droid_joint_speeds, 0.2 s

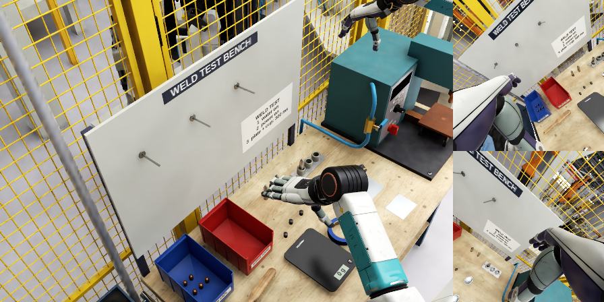R joints 124 31 -90 72 -92 87 -138, 601 -142 1597, 0 0 -100, 100 0 0, 93, tips 15 -10 122, 21 103 119, 4 105 123, -13 105 119, -28 101 98. L joints 4 99 22 118 91 -75 32, 418 379 1457, 0 -1 -100, -100 0 0, 93, tips 14 37 105, 21 -130 99, 4 -132 103, -13 -133 99, -32 -124 77. Torso joints 680. Camera 63 929 2334, 51 -47 -72, -73 -68 -7

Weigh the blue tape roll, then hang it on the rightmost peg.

[0.00, 0.00, 0.00, 0.00, 0.00, 0.00, 0.00, 0.00, 0.000, 0.000, 0.000, 0.000, 0.000, 0.000, 0.000, 0.000, 0.000, 0.000, 0.000, 0.000, 0.000, 0.000, 0.000, 0.17, -0.82, -0.24, 0.02, -0.65, -0.29, -0.29, 0.00, 0.000, 0.000, 0.000, 0.000, 0.000, 0.000, 0.000, 0.000, 0.000, 0.000, 0.000, 0.000, 0.000, 0.000, 0.000, -0.001]
